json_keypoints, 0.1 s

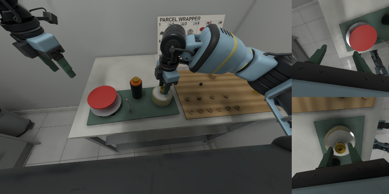R 494 -112 109, 1 -1 -100, -98 -18 0, 42. L 509 274 223, 0 0 -100, -47 -88 0, 76. Base. Head -5 54. Camera 202 -6 455, 58 -5 -81, -8 -100 0
{"right": {"points": [493.3, -110.7, 229.4, 524.6, -106.4, 109.6, 463.4, -117.6, 109.3]}, "left": {"points": [509.6, 273.5, 343.0, 486.5, 231.4, 222.9, 532.0, 316.2, 223.0]}, "base": [0.0, 0.0, 0.000], "head": [-0.080, 0.949]}

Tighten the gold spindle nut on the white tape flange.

{"right": {"points": [493.2, -110.7, 229.4, 521.2, -107.0, 109.6, 466.8, -116.9, 109.3]}, "base": [0.0, 0.1, 0.000]}
